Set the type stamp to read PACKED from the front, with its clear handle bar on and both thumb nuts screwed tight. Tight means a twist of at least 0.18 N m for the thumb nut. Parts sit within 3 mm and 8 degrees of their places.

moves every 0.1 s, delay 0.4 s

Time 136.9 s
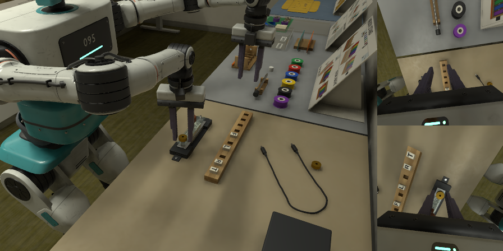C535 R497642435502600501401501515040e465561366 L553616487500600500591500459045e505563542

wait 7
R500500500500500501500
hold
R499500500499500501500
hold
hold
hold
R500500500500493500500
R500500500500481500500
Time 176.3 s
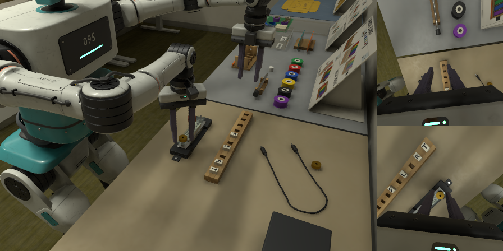C535 R497642434501600500402500480039e466570366 L553616487500600500591500459045e505563542

R500500501500470500500
R500500501500470500500
R500500500500470500500
R500500500500470500500
R500500500500469500500
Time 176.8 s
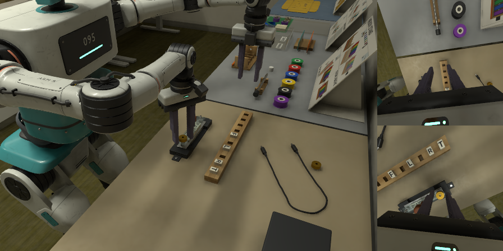C535 R497642434501600500416500446039e466570366 L553616487500600500591500459045e505563542

R500500500501469500500
R500500500501470500500
R499500500500470499500
R500500500500470499500
R501500500500470500500
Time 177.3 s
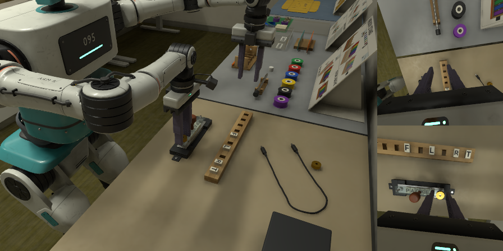C535 R497642435500600500459500409039e466570366 L553616487500600500591500459045e505563542

R501500500500470500500
R500500500500470500500
R499500500500470500500
R500500500500470500500
R500500500500469500500
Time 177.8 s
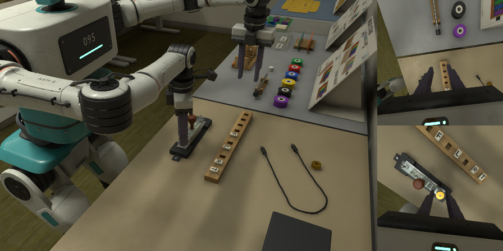C535 R497642434500600501516501401039e466570366 L553616487500600500591500459045e505563542

R500500500500469500500
R500500500500470500500
R500500500500470500500
R499500500500470500500
R499500500500470500500
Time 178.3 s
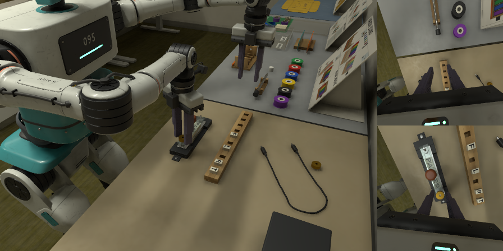C535 R497642434500600501563501422039e466570366 L553616487500600500591500459045e505563542

R500500500500470500500
R501500500500470500500
R500500500500470500500
R500500500500476500500
hold
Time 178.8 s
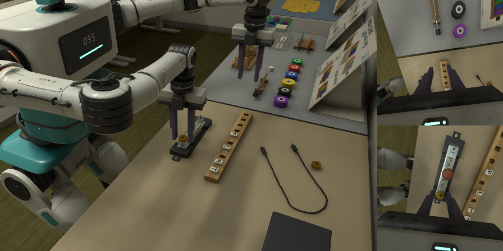C535 R497642434499600501597501476039e466570366 L553616487500600500591500459045e505563542

R500500501500498500500
hold
R500500500
hold
hold
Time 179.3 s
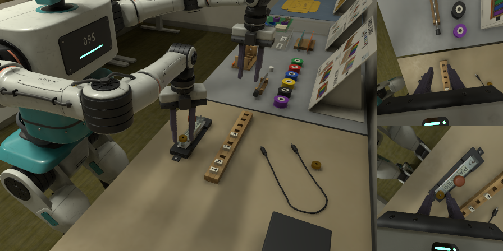C535 R497642434499600500598501520039e466570366 L553616487500600500591500459045e505563542

hold
R501500500500500500497
hold
R500500500
R500500500500500500497
hold
R500500500500500500497
hold
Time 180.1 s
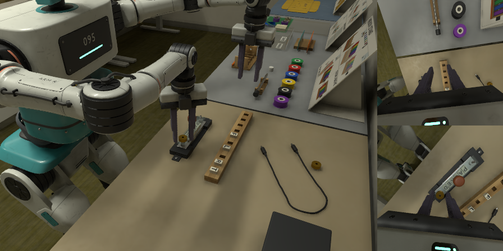C535 R497642434499600500598501520036e466570366 L553616487500600500591500459045e505563542

R500500500500500500497
hold
R500500500500500500497
hold
R500500500501500500497
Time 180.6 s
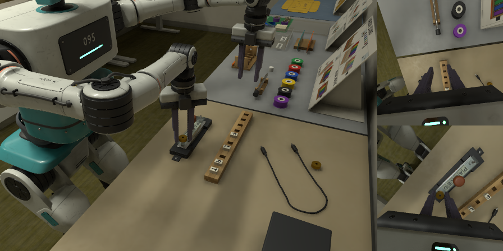C535 R497642434499600500598501520030e466570366 L553616487500600500591500459045e505563542

hold
R500500500500500500500
hold
hold
hold
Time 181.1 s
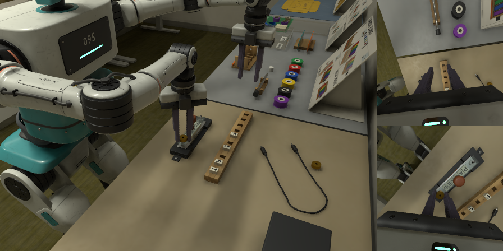C535 R497642434499600501598501520025e466570366 L553616487500600500591500459045e505563542

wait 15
R500500500500509500500
R500500500500525500500
R500500500500536500500
R500500500500539500500
R500500500500539500500
R500500500500539500500
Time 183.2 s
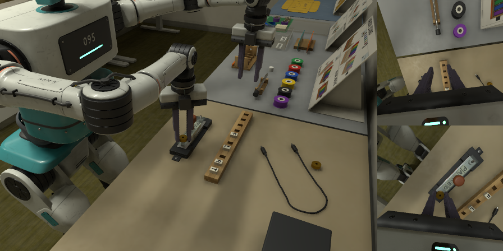C535 R497642434499600501599501515025e466570366 L553616487500600500591500459045e505563542

R500500500500534500500
R500500499500524500500
R500500499500516500500
R500500500500514500500
R501500500500513500507
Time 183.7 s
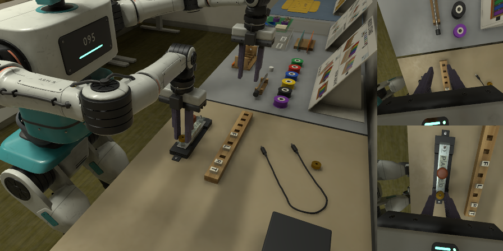C535 R497642434500600501585501447026e466570366 L553616487500600500591500459045e505563542

R501500500500513500500
R500500500500513500500
R500500500500513500500
R500500500500513500507
R500500500500519501500
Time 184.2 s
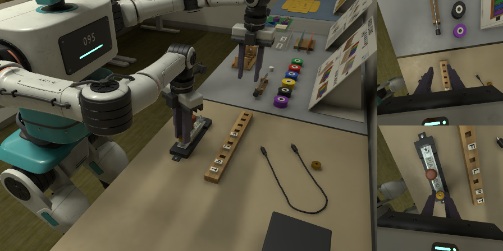C535 R497642434500600501562501422026e466571365 L553616487500600500591500459045e505563542

R500500500500529501507
R500500500500536500507
R500500500500539500500
R500500500500540500507
R500500500500540500500
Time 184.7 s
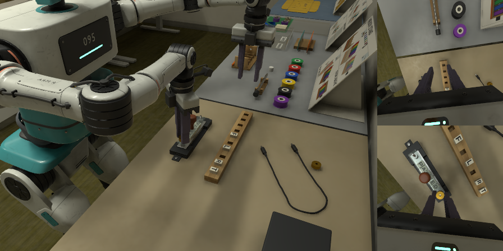C535 R497642434500600501537501407025e466571365 L553616487500600500591500459045e505563542

R500500500500534500500
R500500500500523500507
R500500500500516500500
R500500500500514500500
R500500500500513500500
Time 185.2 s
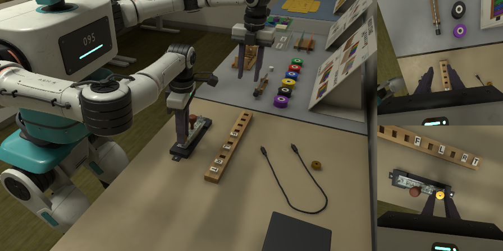C535 R497642434501600501474501404026e466571365 L553616487500600500591500459045e505563542

R500500500500513500500
R500500500500513500500
R500500500500514500500
R500500500500514501500
R500500500500494500500
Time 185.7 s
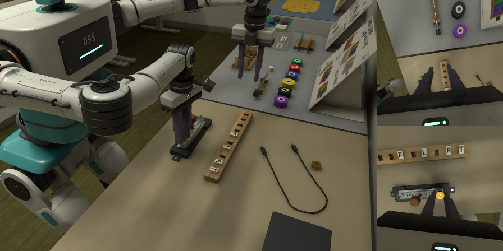C535 R497642435501600500437501422026e466571366 L553616487500600500591500459045e505563542

hold
R500500500500495500507
hold
R500500500500500500500
R500500500500500500514
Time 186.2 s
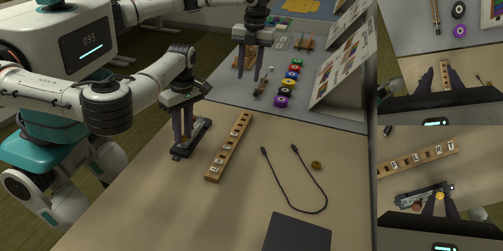C535 R497642435501600500427501432027e466571366 L553616487500600500591500459045e505563542

R500500500500500500512
hold
hold
hold
hold
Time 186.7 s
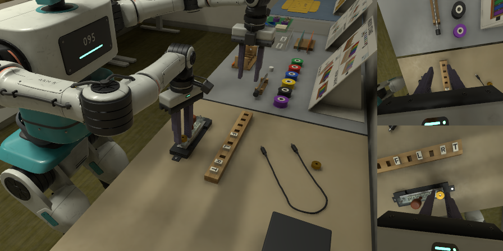C535 R497642435501600500430501429041e466571366 L553616487500600500591500459045e505563542

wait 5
R500500500500493500500
R500500500500481500500
R500500500500472500500
R500500500500470500500
R500500500500470500500
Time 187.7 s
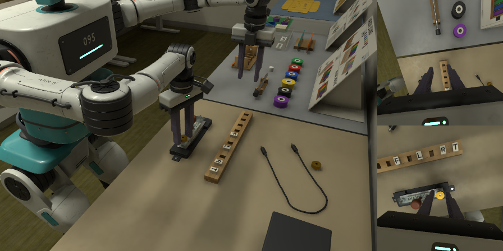C535 R497642435501600500430501429038e466571366 L553616487500600500591500459045e505563542

R500500500500470500500
R500500500500477500500
R500500500500489500500
hold
hold
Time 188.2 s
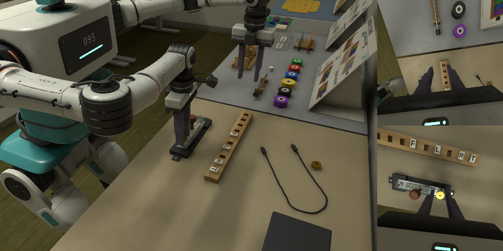C535 R497642435501600501465501406038e466571366 L553616487500600500591500459045e505563542

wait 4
R500500500500500500493
hold
hold
R500500500500500500493
hold
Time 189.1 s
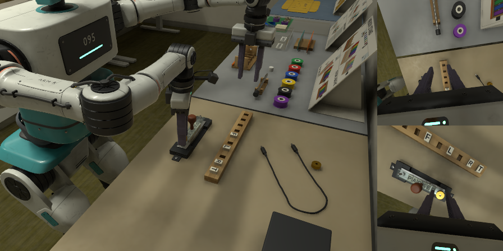C535 R497642435501600501492501400038e466571366 L553616487500600500591500459045e505563542

R500500501500500500493
hold
R500500500500500500493
hold
hold
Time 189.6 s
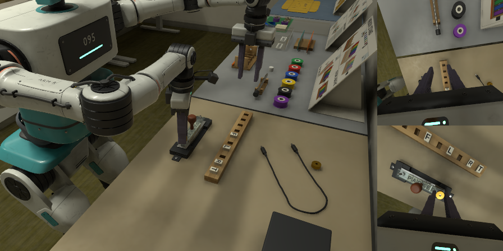C535 R497642434500600501492501400026e466571366 L553616487500600500591500459045e505563542

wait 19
R500500500500502500500
R500500500500506500500
R501500500500510500500
R501500500500511500500
R500500500500511500500
R500500500500511500500
R500500500500511500500
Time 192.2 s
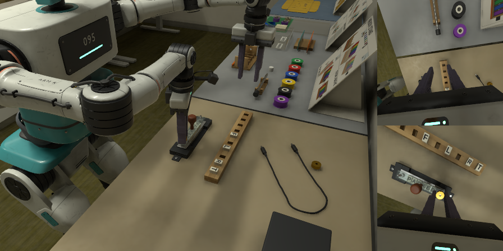C535 R497642435500600501488501401026e466571366 L553616487500600500591500459045e505563542

R500500500500511500500
R500500500500510500500
R500500500500510500500
R500500500500512500500
R500500500500499500492
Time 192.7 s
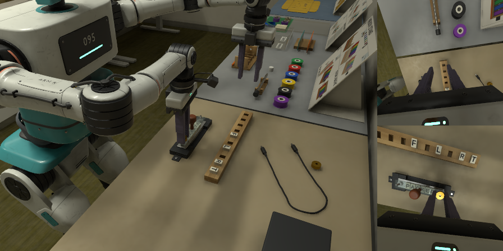C535 R497642435501600500465501406025e466571366 L553616487500600500591500459045e505563542

hold
hold
hold
hold
R499500500500499500515
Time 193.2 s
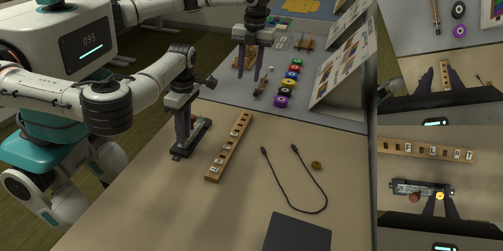C535 R498642434501600500457501410024e466571366 L553616487500600500591500459045e505563542

hold
hold
hold
R500500500
hold
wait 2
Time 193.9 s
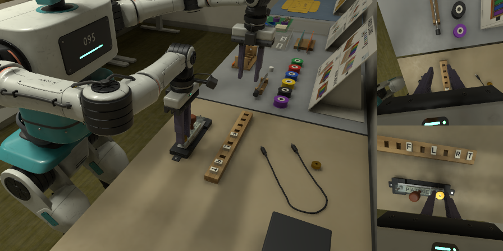C535 R497642435501600500458501409038e466571366 L553616487500600500591500459045e505563542

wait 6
R500497500
R500493500
R500488500
R500483499
R498477496
R496474491
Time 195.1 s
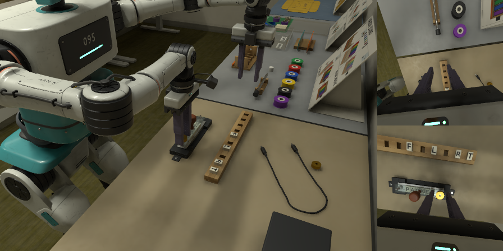C535 R497642435501600500458501409039e466571366 L553616487500600500591500459045e505563542

R491477481
R487482473
R485486469
R484488469
R483488468
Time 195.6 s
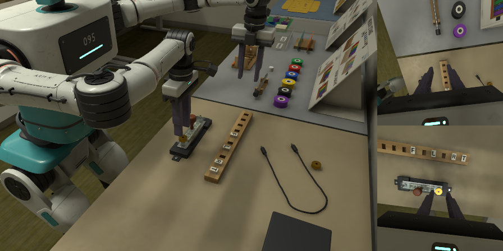C535 R497633433501600500458501409039e465565364 L553616487500600500591500459045e505563542

R483488467
R483488468
R483488469
R483488468
R483488468
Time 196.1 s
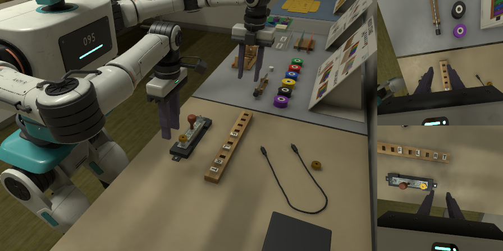C535 R489623416501600501458501409039e456562348 L553617487500600500591500459045e505563542

R483488467
R483487467
R483487470
R485488474
R488491478
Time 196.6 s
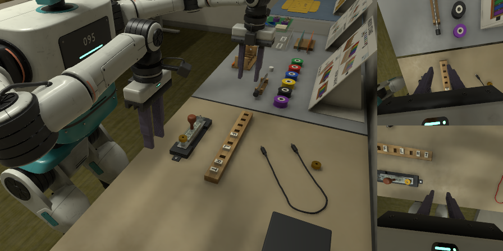C535 R480617400501600501458501409039e441560333 L553616487500600500591500459045e505563542

R491493483
R495496489
R497498494
R498500497
hold
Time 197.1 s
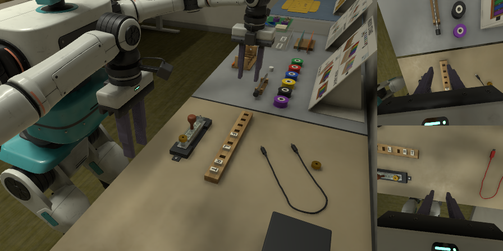C535 R471610383501600501458501409039e426560324 L553616487500600500591500459045e505563542

R500500500
hold
B501500499
B507500490
B517500473
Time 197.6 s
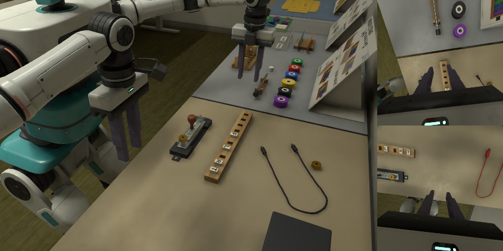C535 R469609379501600500458501409039e423560323 L553616487500600500591500459045e505563542

L501501498 B528499456
B536498445
R500501499 L501500498 B539498440
B537498443
R499500500 B530498452
B520499467
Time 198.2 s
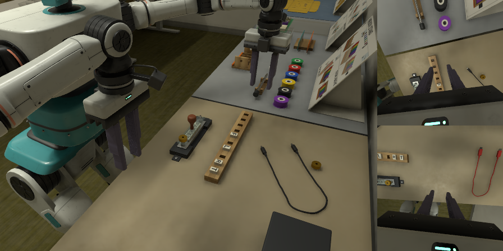C535 R470608370501600500449500414039e419560319 L563616469501600500587500450045e517563532

L499499502 B509500485
R501499502
L500500502
R500500500
hold
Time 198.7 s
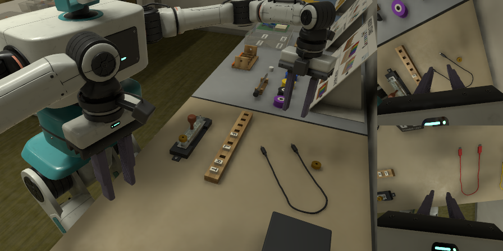C535 R469609352501600500436501424039e408560310 L578617434500600501577500436045e546563500

hold
hold
L501502498500503500496
L503504496500506500500
L507508493500509500500
L510512489500511500500
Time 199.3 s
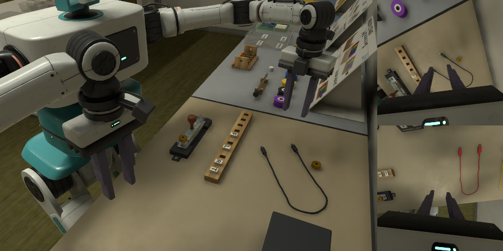C535 R469609352501600500435501424039e409560310 L578616434500600500577500436045e546563500

L512516485500512500500
L515518483500512500500
L517519482500511499500
L517519481499511499500
L517519481499512499500
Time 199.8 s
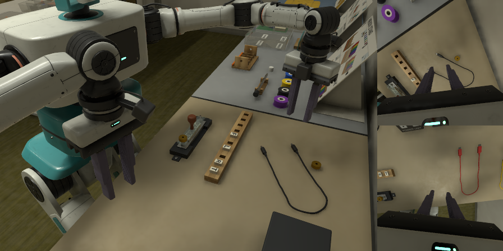C535 R469609352501600500435501424039e409560310 L581620431500600500568500426041e547564496

L517519482500512499503
L514522484500511499500
L510525487499509499500
L506528492500505499500
L503529496500502500496
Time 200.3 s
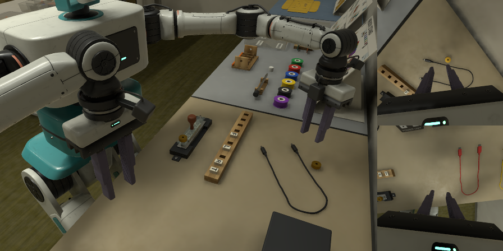C535 R469609352501600500435501424039e409560310 L590630421500600500549500413041e548568483

L501526498e498509498
L501521500
L500514500
L500508500
L499503500
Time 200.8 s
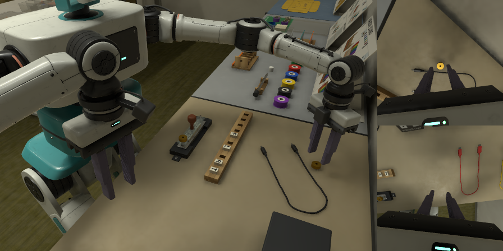C535 R469609352501600500435501424039e409560310 L595643415500600500537500407044e547575472

hold
L500500500
hold
hold
L501501499
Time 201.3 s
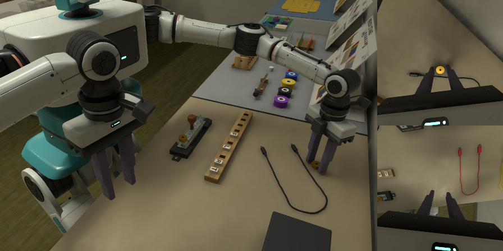C535 R469609352501600500435501424039e409559310 L595651415500600500537500407040e547577472

L502501499500500500496
hold
hold
hold
L500500500500500499496
hold
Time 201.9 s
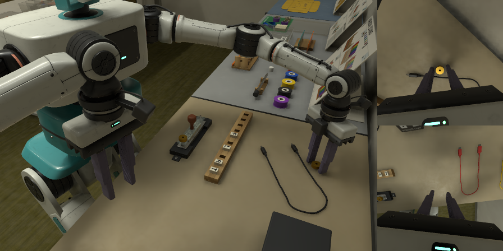C535 R469609352501600500435501424039e409559310 L595652415500600500537500407040e547577472

L500500501500500500496
hold
L500500500500500500496
hold
L500500500500500500496
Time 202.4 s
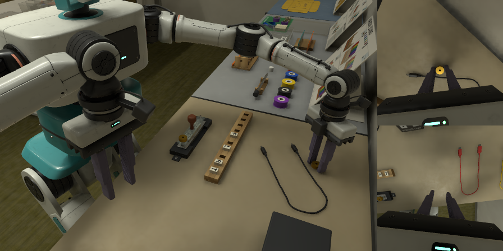C535 R469609352501600500435501424039e409559310 L595652415501600500537500407027e547577472

hold
L500500500500500500505
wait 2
L500495500
L500488501
L498479501500497500500
L495473502500493501500
L489472504500488501500
L482475506500485500500
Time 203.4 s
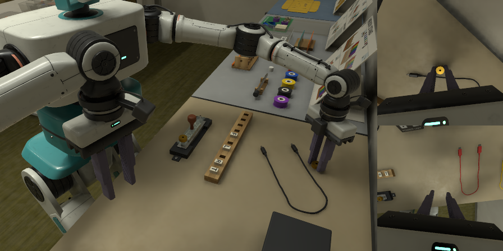C535 R469609352501600500435501424039e409559310 L595651415501600500537500407026e547577472

L480477507500484500500e503488520
L481479508500484501500
L485484506500485501500
L490489504500488501500
L495495502501494501500
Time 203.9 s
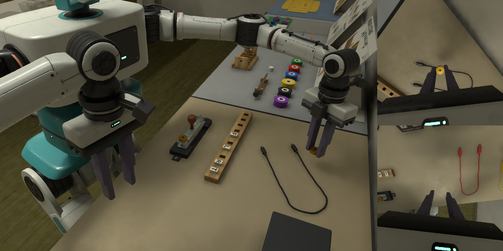C535 R469609352501600500435501424039e409559310 L592639416501600500549499413026e548572479

L499499501500498501500
L500500500
L500500500500500500500
L500500500 B499500501
B493500510
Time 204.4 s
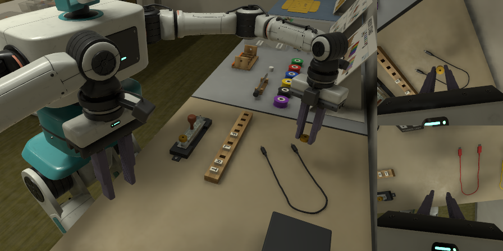C535 R469609352501600500435501424039e409560310 L583630419501600500570499429026e548568485

B482500527
L500499502 B471499544
R500499502 L500498503 B464498555
B461498559
B462498557
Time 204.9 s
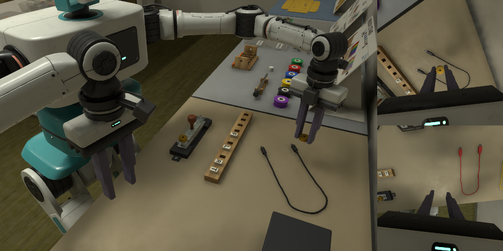C535 R469609353501600500436501423039e409560311 L583630421500600500571500430026e547568487

B469498548
B479499533
B491500514
R500501499 L501501498
hold
